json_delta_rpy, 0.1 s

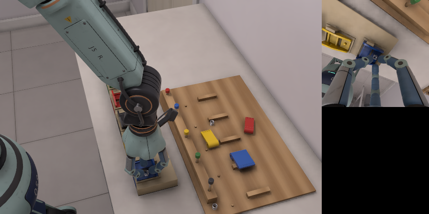R 349 -95 67, 0 0 -100, 6 -100 0, 15, tips 0 -15 147, 13 8 146, -13 8 147. Base. Camera 273 -580 794, 16 67 -73, 97 -23 0

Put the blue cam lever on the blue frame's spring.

{"arm": {"position": {"x": 0.1, "y": -0.5, "z": 0.3}, "grip": 0.11}}
